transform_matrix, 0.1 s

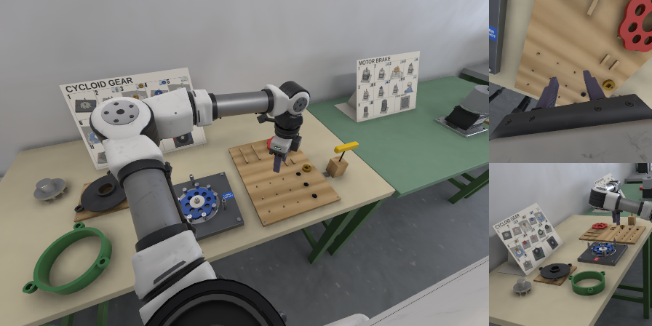R 626 -288 79, -1 1 -100, 67 -74 -1, 48. Base. Camera 246 -27 535, 66 -24 -72, -34 -94 0
matrix: 0.743 0.669 -0.009 0.626 0.669 -0.743 0.011 -0.288 0.001 -0.014 -1.000 0.079; gripper: 0.048
base: 0.000 0.000 0.000

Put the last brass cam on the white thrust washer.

matrix: 0.646 0.763 -0.001 0.628 0.763 -0.646 0.007 -0.340 0.004 -0.005 -1.000 0.079
